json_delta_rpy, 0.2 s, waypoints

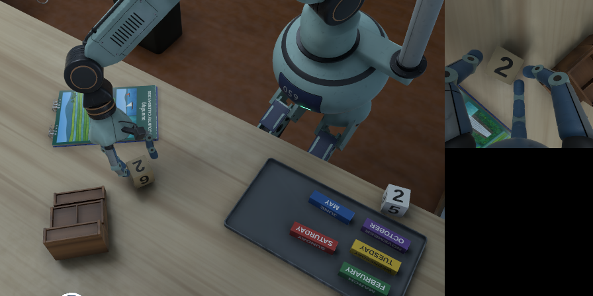R 553 -108 62, 7 34 -94, 94 -33 -5, 48, tips 0 -65 147, 13 8 147, -14 8 147. Base. Camera 849 446 967, -43 -39 -82, -67 75 0

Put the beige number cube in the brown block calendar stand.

{"arm": {"position": {"x": 3.5, "y": 5.1, "z": 1.5}, "rotation": {"roll": -13.3, "pitch": 4.9, "yaw": -1.1}, "index": {"index_x": -0.1, "index_y": 0.6, "index_z": 0.1}, "middle": {"middle_x": 0.0, "middle_y": -0.1, "middle_z": 0.0}}, "base": {"forward": -0.2, "left": -0.1, "turn_left": 0.0}}
